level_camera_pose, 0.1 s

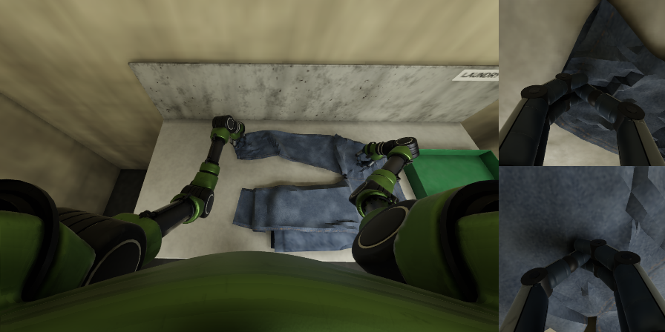R 604 809 431, 0 100 0, 66 0 -75, 0, tips 0 1 142, 12 0 145, -12 2 145. L -62 789 540, 0 100 0, 72 0 70, 0, tips 0 1 142, 12 -2 145, -12 -2 145. Base. Head 0 63. Camera 826, 0 89 45, 100 0 0
R651702358500600500566500425000t500500500i500500500m500500500 L484697385500600500572500570000t500500500i500500500m500500500 B500500500 E500500

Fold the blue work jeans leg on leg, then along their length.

R651703358500600500566500425000t500518489i500484491m500486492 L484699385t500482489i500515491m500515491
